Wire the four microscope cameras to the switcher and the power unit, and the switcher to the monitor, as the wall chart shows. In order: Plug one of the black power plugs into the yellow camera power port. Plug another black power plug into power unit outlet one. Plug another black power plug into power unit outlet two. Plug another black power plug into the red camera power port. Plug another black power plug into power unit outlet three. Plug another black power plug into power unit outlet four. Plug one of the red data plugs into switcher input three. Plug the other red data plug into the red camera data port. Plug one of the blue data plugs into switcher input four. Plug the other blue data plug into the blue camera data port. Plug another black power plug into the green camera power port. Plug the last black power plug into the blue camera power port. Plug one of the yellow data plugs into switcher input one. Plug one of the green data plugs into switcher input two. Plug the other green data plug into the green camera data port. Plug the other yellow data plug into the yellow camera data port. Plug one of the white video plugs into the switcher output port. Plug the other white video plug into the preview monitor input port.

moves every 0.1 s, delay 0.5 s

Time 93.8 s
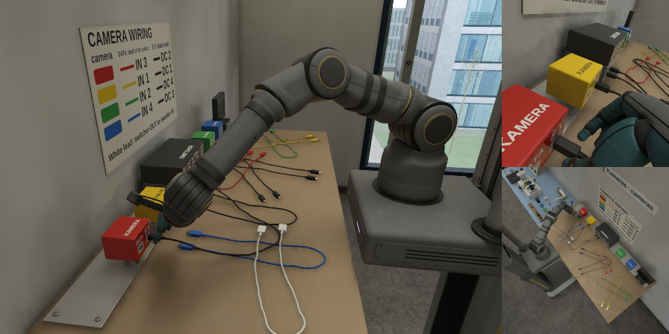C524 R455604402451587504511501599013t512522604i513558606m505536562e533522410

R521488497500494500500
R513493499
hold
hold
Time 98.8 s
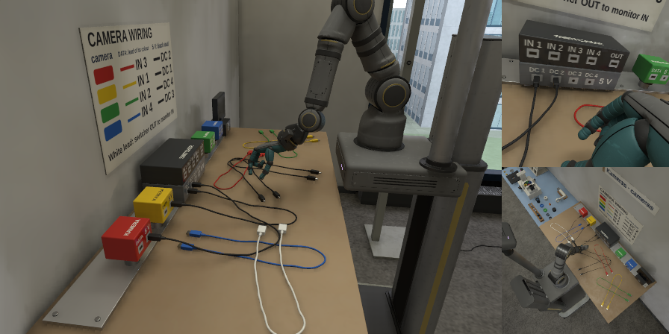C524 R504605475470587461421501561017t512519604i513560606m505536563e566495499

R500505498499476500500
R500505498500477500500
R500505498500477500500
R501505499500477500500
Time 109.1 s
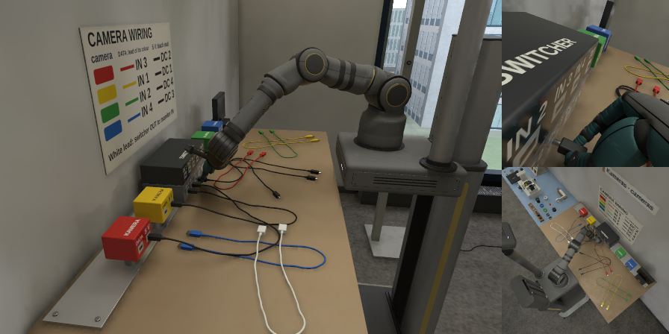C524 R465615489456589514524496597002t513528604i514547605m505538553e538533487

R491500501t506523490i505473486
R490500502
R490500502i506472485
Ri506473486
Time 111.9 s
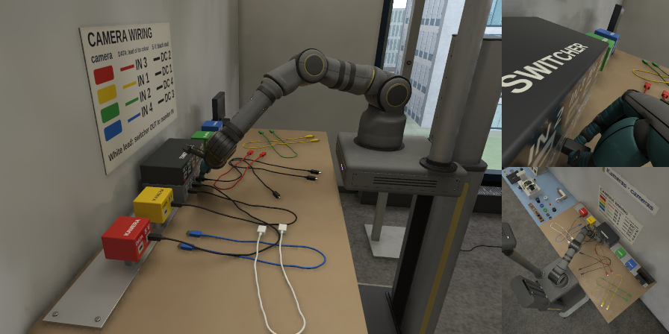C524 R463615490454588511515496599000t511530603i513548606m505537553e538532488

Rt501520492i504478490
Rt501522490i505476488
R502500500500500500500t501525489i505474486
hold
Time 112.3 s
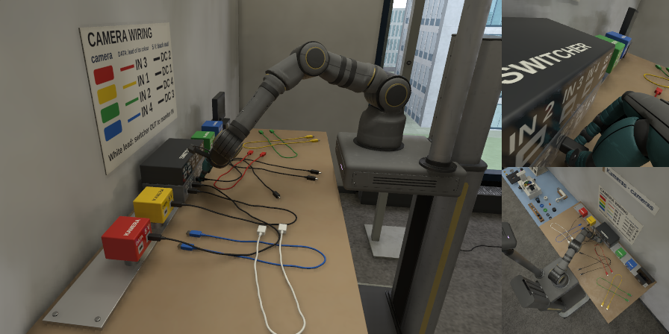C524 R463615490453588507507496600001t513529604i514547606m505537553e539528489

hold
Rt500519492i503480490
Rt500507498i501493498
Rt500499500i499500500
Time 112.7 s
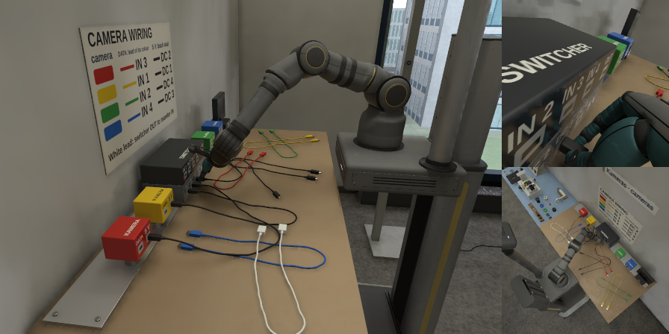C524 R463615490454588506506496600001t513529604i514547606m505537553e539528489

Rt500498500i499501500
Ri499501500
R501499501t500498499i500502499
Rt499495500i499507499m500500501
Rt499493500i499509498m500500502
Rt499496501i499506500m500499506
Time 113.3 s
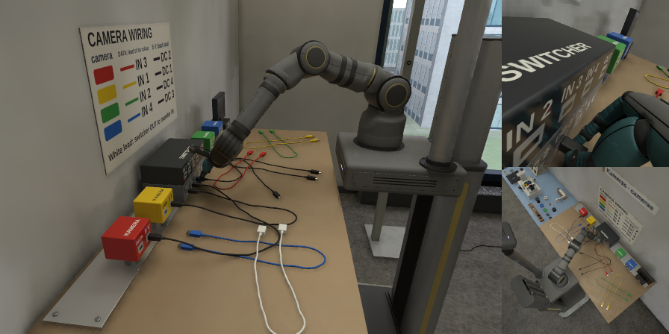C524 R463615490454588506507496600004t514527604i514549606m505537553e539528489

Rm500499504
Rm500500505
Rt500501500
Rm500501503
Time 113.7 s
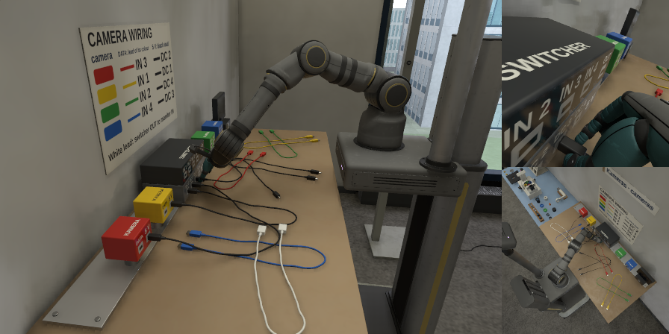C524 R464615490454588506506496600011t513523604i513555605m505537553e540528489

Rm500500502
Rm500500502
hold
Rm500500502
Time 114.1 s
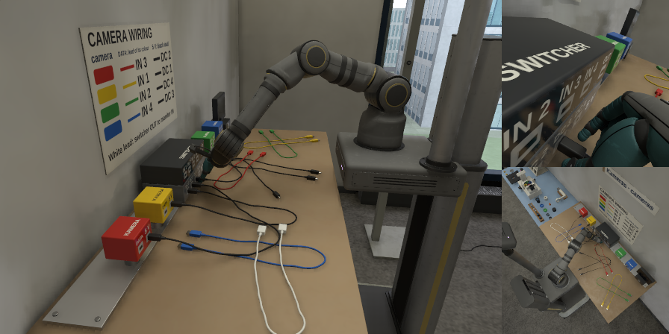C524 R464615490454588506506496600014t512521605i512558606m505537559e540528489

R501499501t500497500i500502500
R506494500
R512488500500499500500
R520480502499496500500
R527473506498492501500
R531470512497486501500
R533470517496481502500
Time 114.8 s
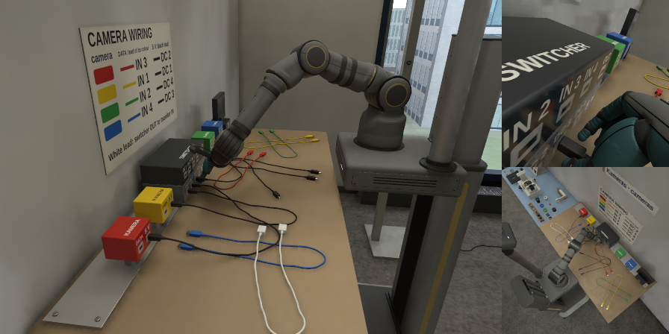C524 R464615490454588506506496600016t512520604i513559606m505537563e540528489

R531475517496477501500
R527481515497476501500
R522489509498475500500
R518495504499475500500
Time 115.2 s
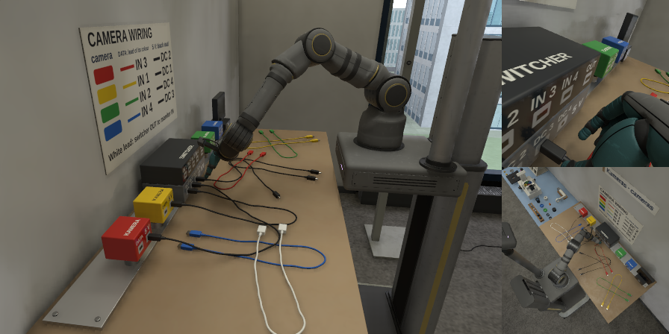C524 R471608491453588502500498600017t512519604i513560606m505537563e545516492

R515499500500475499500
R513502498500475499500
R512502497500474499500
R511503497500474500500
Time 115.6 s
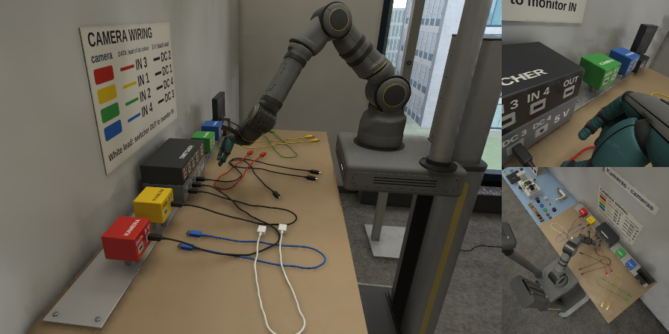C524 R479601495452587487475501597017t512519604i513560606m505537563e556503498

R511503497499474500500
R512503497499475500500
R512502497499474499500
R511502496500474499500
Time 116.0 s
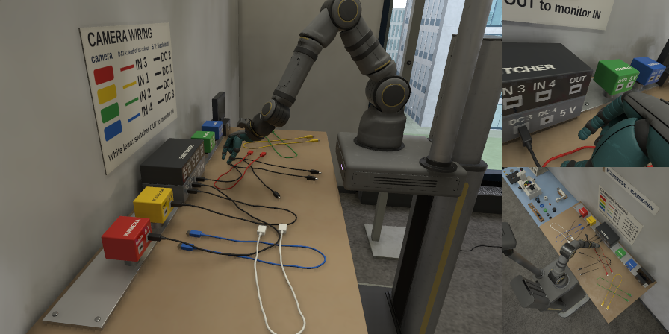C524 R483601494458587475450501587017t512519604i513560606m505537563e561499500

R510502496500474500500
R510502497500474500500
R511502497500474500500
R513502497500474500500
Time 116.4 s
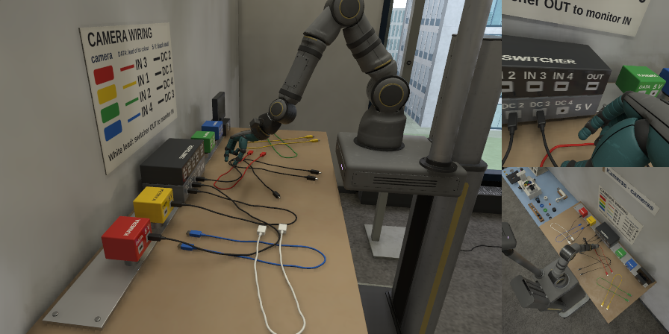C524 R486602492466587464429501570017t512519604i513560606m505537563e563497505

R517502498500474500500
R520502500499474500500
R523502501499474500500
R523502502499475500500
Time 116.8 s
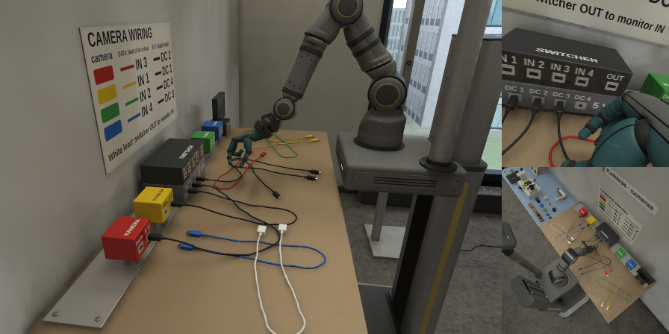C524 R490603490477587457413501549017t512519604i513560606m505537563e565497512

R517501502500481500500
hold
hold
hold
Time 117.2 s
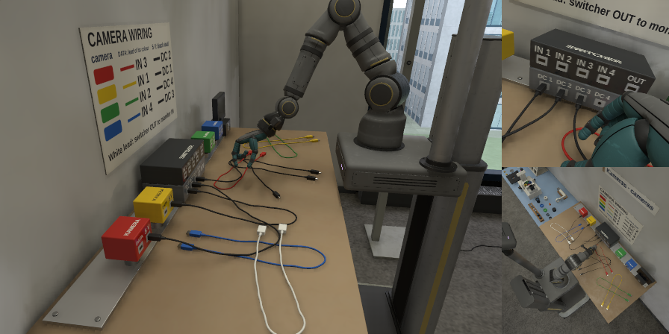C524 R496604489490587452403501524017t512519604i513560606m505537563e567499524

hold
R500499500
hold
hold
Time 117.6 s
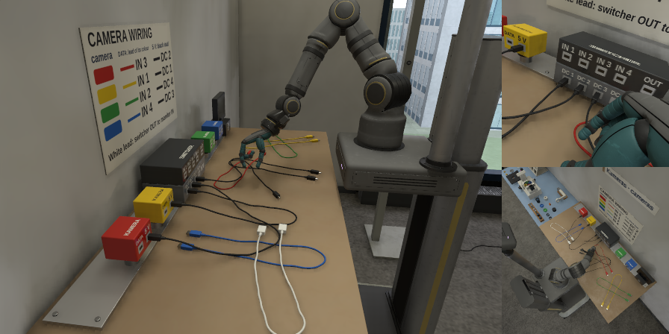C524 R500604489497587452400501508017t512519604i513560606m505537563e571502533

R508501500499493500500
R517503500499485500500
R524503500499478500500
R525502502500476500500
R524500503500475501500
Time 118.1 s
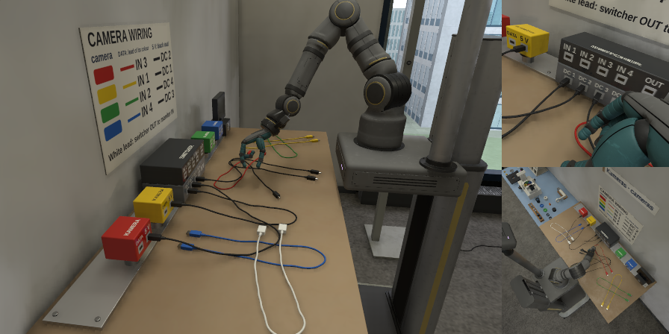C524 R500604489498587451400501507017t512519604i513560606m505537563e571502534

R523499504500475501500
R523499503500475501500
R524500503500474501500
R527502504499474500500
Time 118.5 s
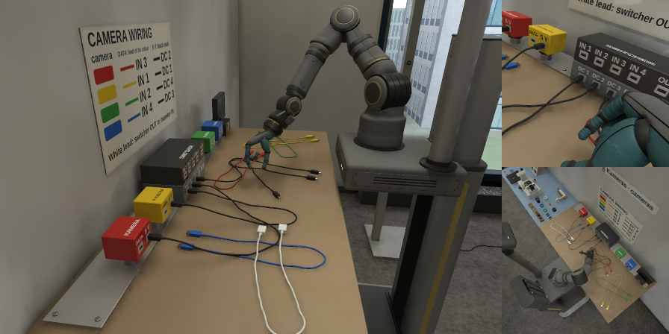C524 R507605488507587451401502489017t512519604i513560606m505537563e578511548

R530504507499474500500
R534506511499474500500
R536508514500474500500
R538509517500474500500e521526502
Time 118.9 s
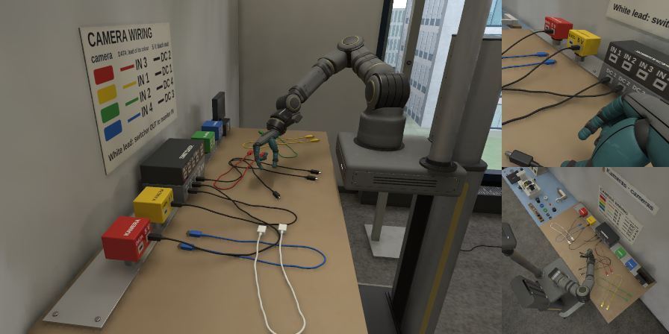C524 R515605489519587455407502464017t512519604i513560606m505537563e590534563

R539510518500474500500
R540510519500474499500
R540511519500474499500
R539512518500474499500
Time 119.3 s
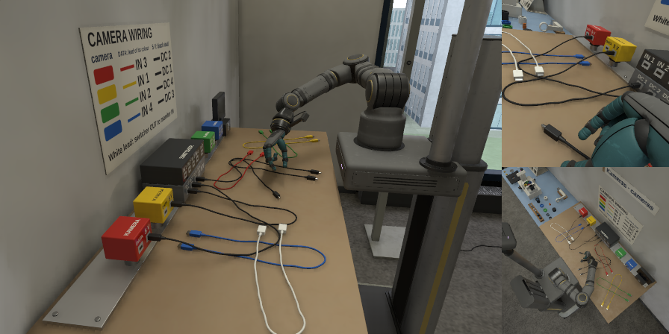C524 R525607492530587461420501440017t512519604i513560606m505537563e597546566

R537514516500476499500
R529521512500482499500e504508499
R520526508501489499500e501510499
R510525504
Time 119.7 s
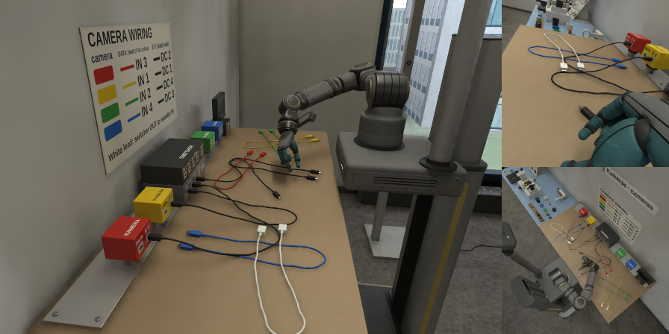C524 R538610498538588471439500421017t512519604i513560606m505537563e603552566

R505520501
R502513500500499500500
R500509500
hold
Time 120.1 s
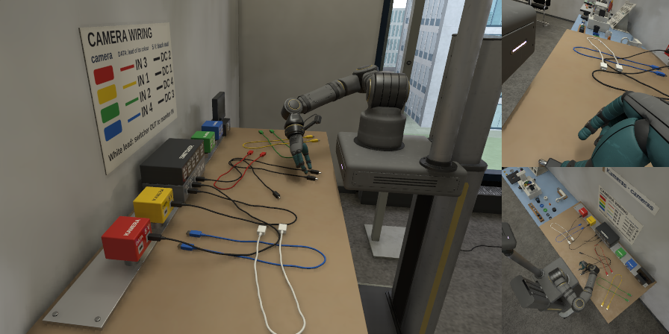C524 R548615502544587479457500410017t512519604i513560606m505537563e606554566

R499503500
hold
hold
Rt499503500i500497500
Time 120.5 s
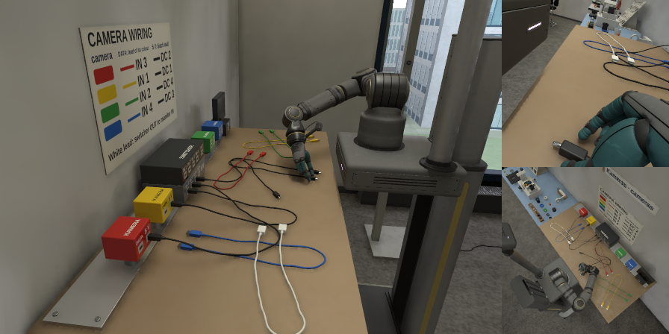C524 R549620502545587480459501409017t512519604i513560606m505537563e605556566

Rt499505500i500494500
hold
Rt499505500i500493500
Rt499505500i500493500
Ri500492499
Rt499505500i501491499
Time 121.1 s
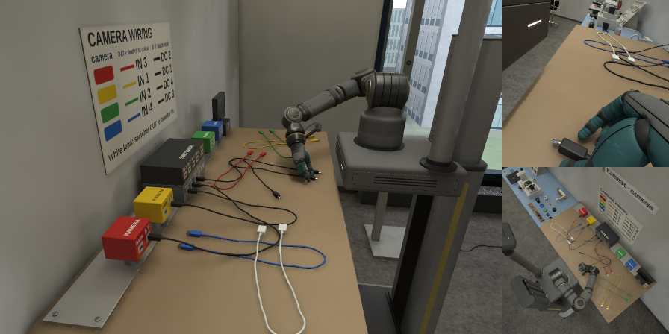C524 R549621502545587480459501409016t514519605i513558606m505537563e605557566

Rt499505500i501491499
Rt499505500i501494500
Rt499505498i501494498m500500499
Rt500515494i502485493m500500497
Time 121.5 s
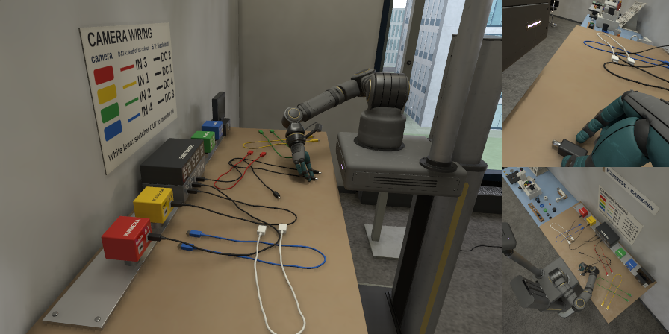C524 R549621502545587480459500409008t513525605i513554606m505537563e605557566

Rt501524489i504476487
Rt502527488i505476487m500500497
R500501500i505476487m500500497
R500495500
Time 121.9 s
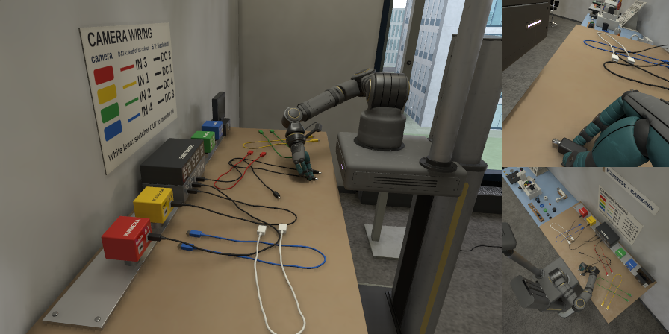C524 R549621502545587480459501409003t514527605i514548606m505537563e605557566

R499489499m500500497
R496480498500503500500t501523490i504478489
R490475496500506500500t501515495i503485494m500500497
R481477492500512500500t500512496i502489495
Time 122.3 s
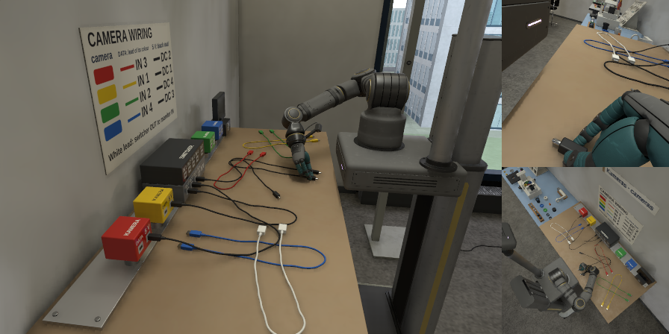C524 R549621502545587480459501409001t514528604i514546605m506537559e605557566

R472483489500517500500m500500498e494496500
R466489486500521499500i499488495m500500498e490497501
R463491485500523500500t503512496m500501498e488497501
R462493485500523500500t504514495i502485494e486495501
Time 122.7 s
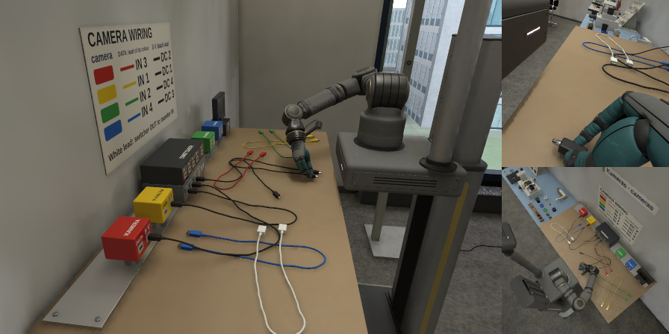C524 R548617502544587480457501410001t514528604i515547606m506537556e606554566

R462491484500523500500t504517494i502482492e485491501
R462491484500524500500t504519493i502480491
R463492485500524500500t504522491i503478489
R466494488500524501500t503524490i505476488
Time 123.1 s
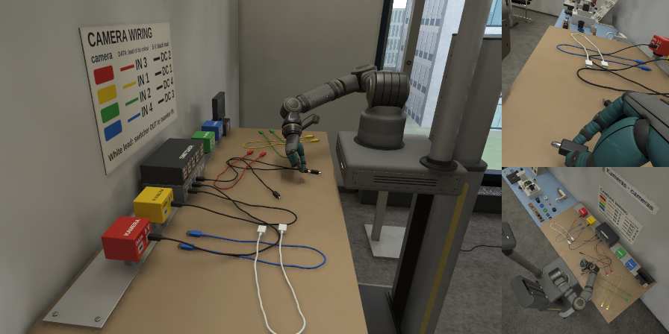C524 R540612499541587473443501418002t512528604i515548605m506537554e604553566

R469496492500524501500t502525489i505475487
R472497496500524501500
R475498498500524500500
R476499499500524500500
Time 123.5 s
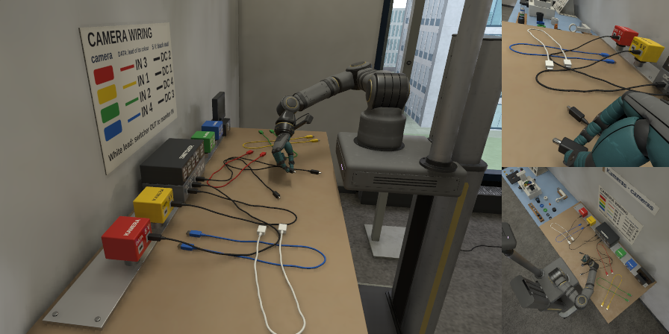C524 R527609493533587463423502436002t515528604i513547605m506538552e597549566

R477499499500524500500t501522491i505477489
R478500499500524500500t500514495i503485494
R479500498499523500500t499512496i502487495
R477498499499523501500t499511496i502488495
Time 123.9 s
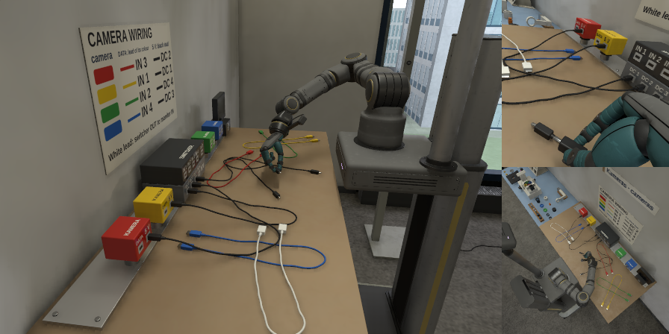C524 R517608491522587457409502458001t515529604i514547605m506538552e592540565

R475496500500524502500i500487495
R473494501501524502500
R472494502501525502500t500513496i502486495
R473495502501525502500t501516495i503484493
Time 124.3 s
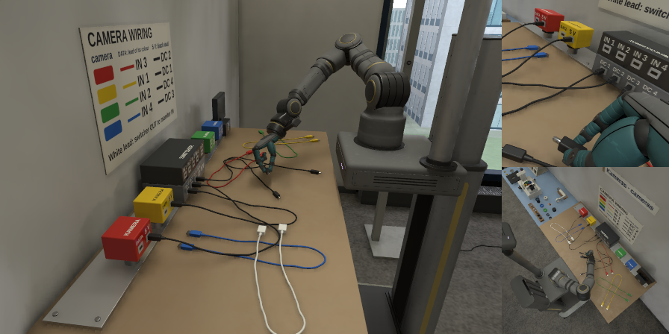C524 R511609491513587453402503479002t515528604i515547606m506538552e585527560

R476497501501523501500t501518493i504481491
R483498501501517501500t501521492i504479490
Rt502524490i505477488
Rt501522491i504479490
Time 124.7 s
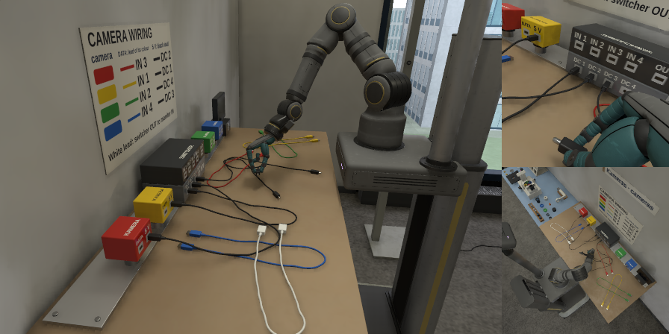C524 R504609490501587451400503503002t515528604i513547606m506538552e571506539

Rt500514495i502487494
Rt500512496i502489495
hold
Rt500511496i502488495
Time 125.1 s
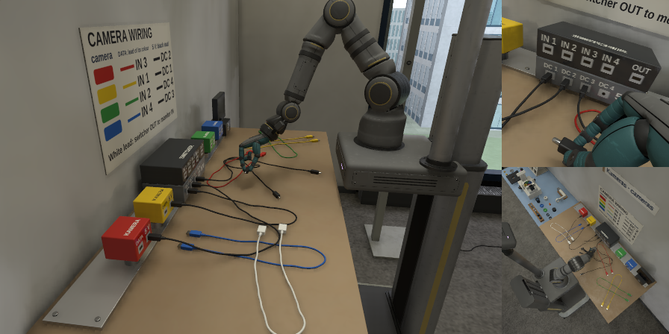C524 R496607491489587452403502526002t515528604i514546605m506538552e564500523

hold
hold
hold
R494498500500507500500
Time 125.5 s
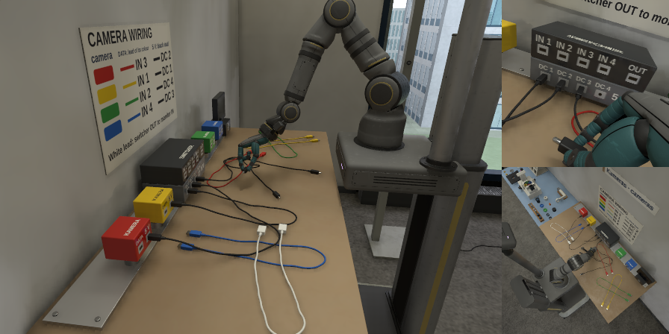C524 R496608491488587453404501527002t515528604i513547605m506538552e564500523

R489496501500514500500
R486497501500520500500
R488498503500523500500
R490500504500524500500t500514495i503485494
R492500505500524500500t500517494i503482493
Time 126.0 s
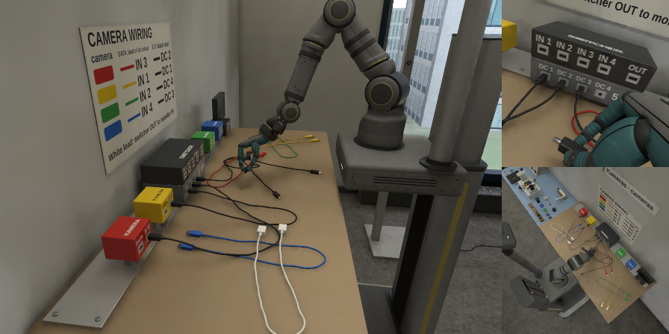C524 R496608491488587453404501528002t515528604i513547605m506538552e564500522

R492500505501524500500t501519493i504480491
R492500505501524500500t501522491i502478489
R492501505501524500500t503524490i503476487
R492501505500524500500t503526489i505475487
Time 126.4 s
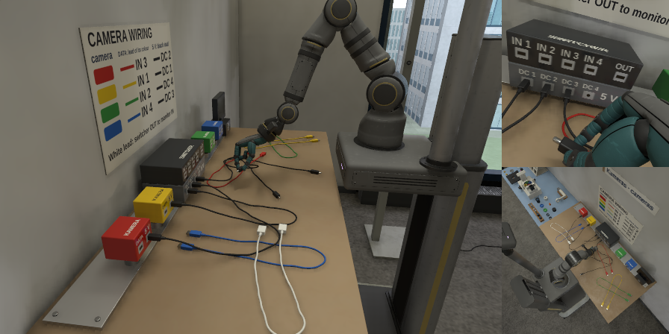C524 R492607492479587456411502545002t515528604i513547605m506538552e563499516

R493501505500524500500t502519493i503481491
R492500505500524500500t502516494i502485493
R493501505500524500500t502512496i502488495
R492501504501524500500
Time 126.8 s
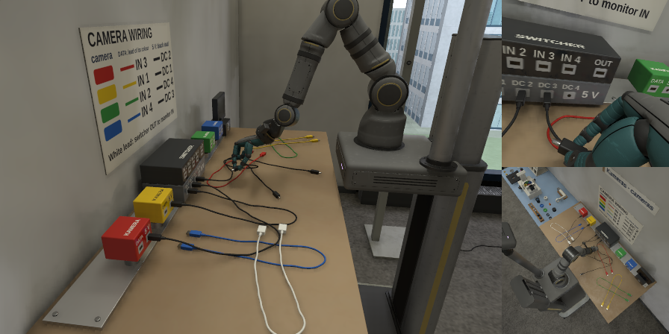C524 R489607494467587463427502569002t513528604i514546605m506538552e560499506

R493501504500524500500
R492501504500524500500t501512496
R490504503500524500500
R486506502501524500500
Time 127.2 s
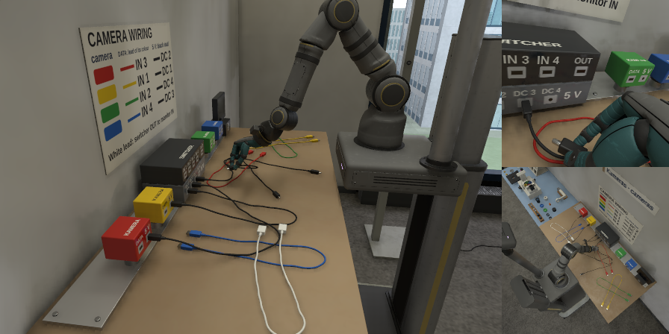C524 R487607496459587472446502584002t514528604i513547605m506538552e558500500

R482509501501523499500
R479511500500523499500
R478512499500523500500
R477512499500523500500t501513496i502486495
